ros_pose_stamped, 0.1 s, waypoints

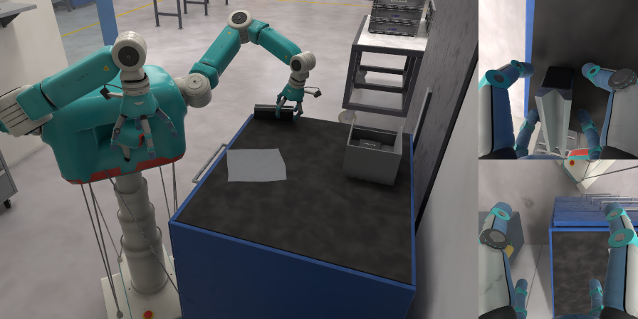R 417 24 219, 0 0 -100, 0 100 0, 126, tips 0 -73 123, 72 0 123, 0 72 123, -72 0 123. L 111 613 30, -23 -8 -97, 94 23 -24, 75, tips 0 44 123, 45 0 123, 0 -44 123, -44 0 123. Camera 1213 -86 673, -76 34 -55, 41 91 0
right_pose: {position: {x: 0.4172, y: 0.0243, z: 0.2192}, orientation: {x: 0.000, y: -1.000, z: 0.000, w: 0.001}}
right_gripper: {position: 0.1261}
right_thumb: {thumb_x: 0.0000, thumb_y: -0.0726, thumb_z: 0.1232}
right_index: {index_x: 0.0724, index_y: 0.0000, index_z: 0.1233}
right_middle: {middle_x: 0.0000, middle_y: 0.0724, middle_z: 0.1233}
right_ring: {ring_x: -0.0724, ring_y: 0.0000, ring_z: 0.1233}
left_pose: {position: {x: 0.1106, y: 0.6126, z: 0.0301}, orientation: {x: -0.610, y: -0.782, z: 0.103, w: 0.068}}
left_gripper: {position: 0.0752}
left_thumb: {thumb_x: 0.0000, thumb_y: 0.0445, thumb_z: 0.1231}
left_index: {index_x: 0.0448, index_y: 0.0000, index_z: 0.1230}
left_middle: {middle_x: 0.0000, middle_y: -0.0441, middle_z: 0.1235}
left_ring: {ring_x: -0.0442, ring_y: 0.0000, ring_z: 0.1233}

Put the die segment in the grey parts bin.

right_pose: {position: {x: 0.4176, y: 0.0244, z: 0.2190}, orientation: {x: 0.001, y: -1.000, z: 0.000, w: 0.001}}
left_pose: {position: {x: 0.1105, y: 0.6126, z: 0.0306}, orientation: {x: -0.610, y: -0.782, z: 0.103, w: 0.068}}
left_gripper: {position: 0.0755}
left_thumb: {thumb_x: 0.0000, thumb_y: 0.0444, thumb_z: 0.1235}
left_index: {index_x: 0.0441, index_y: 0.0000, index_z: 0.1234}
left_middle: {middle_x: 0.0000, middle_y: -0.0440, middle_z: 0.1233}
left_ring: {ring_x: -0.0449, ring_y: 0.0000, ring_z: 0.1240}
